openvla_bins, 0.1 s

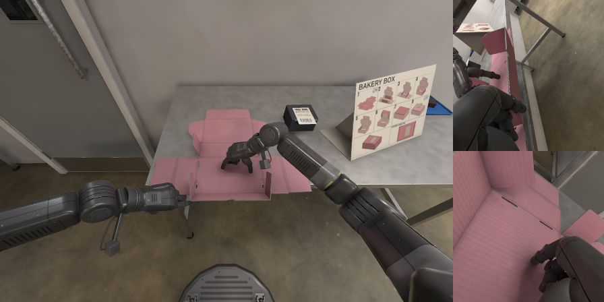R 37 69 706, -1 64 77, -99 -13 10, 67, tips 14 -10 123, 14 100 125, 6 44 74, -10 41 66, -22 39 60. L -172 175 583, 3 35 94, -98 17 -3, 65, tips 15 7 124, 15 -101 125, 6 -44 74, -10 -40 66, -22 -39 59. Base. Head 0 48. Camera 1397, 0 -65 -76

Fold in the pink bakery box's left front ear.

128 128 128 128 128 128 137 128 128 128 128 128 128 128 128 128 128 128 128 128 128 128 131 119 129 128 128 128 171 128 128 128 128 128 128 128 128 128 128 128 128 128 128 128 128 128 128 128 128
